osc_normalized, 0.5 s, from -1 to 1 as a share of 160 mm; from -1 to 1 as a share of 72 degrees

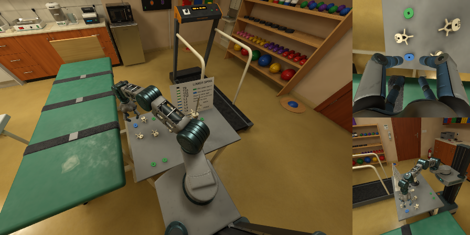R 679 239 142, -1 0 -100, -77 64 0, 62, tips 0 -40 158, 41 0 158, 0 40 158, -40 0 158. Base. Head -22 52. Camera 10 135 857, 58 -23 -78, -37 -93 0

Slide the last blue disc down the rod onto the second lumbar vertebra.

[0.038, 0.043, -0.548, -0.006, 0.000, 0.026, 0.23, 0.000, 0.000, 0.000, 0.000, 0.000, 0.000, 0.000, 0.000, 0.000, 0.000, 0.000, 0.000, 0.000, 0.000, 0.000, 0.000, 0.000]
